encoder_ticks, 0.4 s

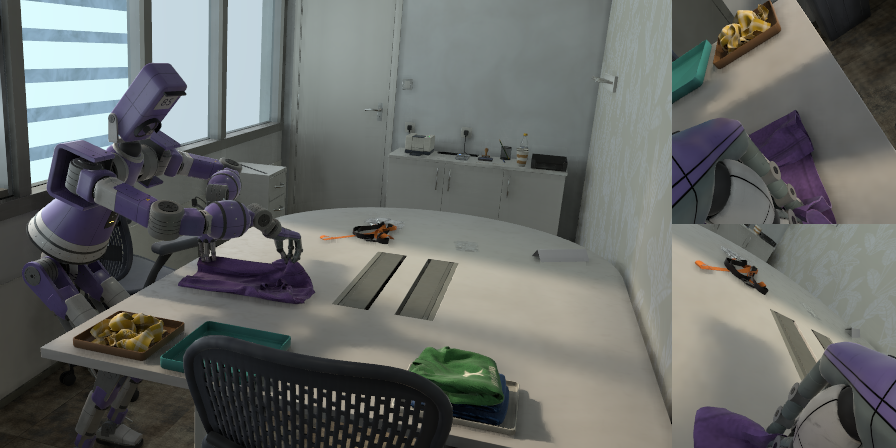R joints 106 13 -81 69 80 -40 -8, 629 115 92, 11 19 -98, 49 85 22, 0, tips 15 38 124, 21 51 126, 3 49 126, -12 47 122. L joints 96 62 -83 139 70 -58 -1, 334 99 57, -3 11 -99, -22 97 12, 0, tips 16 -37 126, 22 -51 126, 5 -52 125, -13 -47 121. Torso joints 334. Base. Camera 1359 -1879 782, -27 93 -26, 95 29 6
3255,2199,1127,2834,2953,1598,1952,0,15,38,124,21,51,126,3,49,126,-12,47,122,3141,2752,1098,3625,2841,1390,2035,0,16,-37,126,22,-51,126,5,-52,125,-13,-47,121,334,0,0,2048

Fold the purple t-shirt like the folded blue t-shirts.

3225,2270,1128,2882,2985,1659,1901,0,19,66,111,19,34,117,5,39,120,-12,47,122,3146,2673,1091,3612,2804,1344,2098,0,19,-72,110,19,-32,117,5,-43,121,-13,-47,121,333,0,0,2048
